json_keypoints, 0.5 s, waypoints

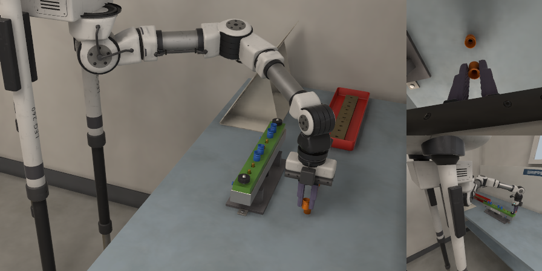R 822 -47 54, 1 1 -100, 100 -2 1, 17. Base. Camera 921 -1127 797, -29 83 -47, 94 34 3
{"arm": {"points": [820.1, -48.1, 174.1, 803.3, -46.9, 53.9, 840.1, -47.8, 54.4]}, "base": [0.0, 0.0, 0.000]}

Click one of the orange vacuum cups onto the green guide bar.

{"arm": {"points": [761.6, -47.2, 268.0, 752.2, -46.1, 147.9, 772.2, -46.5, 148.0]}, "base": [-0.5, -0.4, 0.000]}
